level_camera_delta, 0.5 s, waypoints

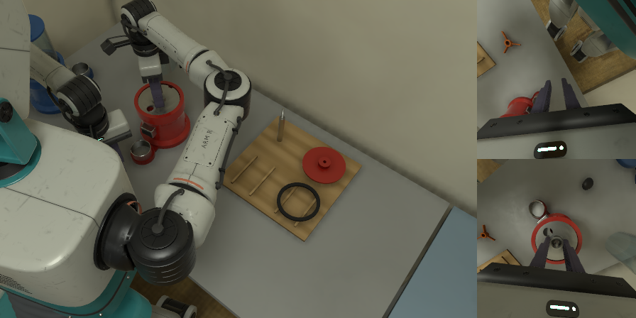R -214 858 776, 0 100 0, -21 0 98, 34. L -295 860 547, 0 100 0, -87 0 -48, 28. Base. Camera 996, 0 83 56, 100 0 0

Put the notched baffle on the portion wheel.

R500511500500500500491 L500500500 B500500500
